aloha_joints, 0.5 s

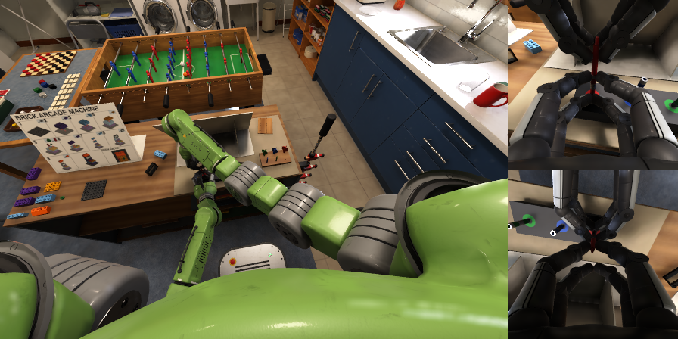R joints -39 46 9 46 136 125 73, 539 170 884, 1 0 -100, -21 98 0, 4, tips 18 -10 147, 18 10 147, -18 8 147, -18 -7 147. L joints -19 -34 23 94 109 35 -30, 510 166 830, 93 14 -34, 15 -99 0, 2, tips 18 9 146, 18 -9 146, -18 -6 145, -18 4 145. Torso joints 717. Base. Camera 98 -9 1546, 49 -8 -87, -16 -99 0
[-0.338, -0.596, 0.406, 1.633, 1.894, 0.609, -0.516, 0.01, 0.018, 0.009, 0.146, 0.018, -0.009, 0.146, -0.018, -0.006, 0.145, -0.018, 0.004, 0.145, -0.678, 0.798, 0.153, 0.801, 2.376, 2.173, 1.276, 0.03, 0.018, -0.010, 0.147, 0.018, 0.010, 0.147, -0.018, 0.008, 0.147, -0.018, -0.007, 0.147, 0.717, 0.000, 0.000, 0.000]

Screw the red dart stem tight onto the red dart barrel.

[-0.339, -0.596, 0.406, 1.633, 1.893, 0.609, -0.516, 0.00, 0.018, -0.010, 0.135, 0.017, 0.019, 0.130, -0.018, 0.020, 0.130, -0.018, -0.023, 0.129, -0.672, 0.790, 0.140, 0.831, 2.364, 2.193, 1.528, 0.00, 0.018, 0.008, 0.139, 0.018, -0.016, 0.134, -0.018, -0.015, 0.134, -0.018, 0.015, 0.134, 0.717, 0.000, 0.000, 0.000]
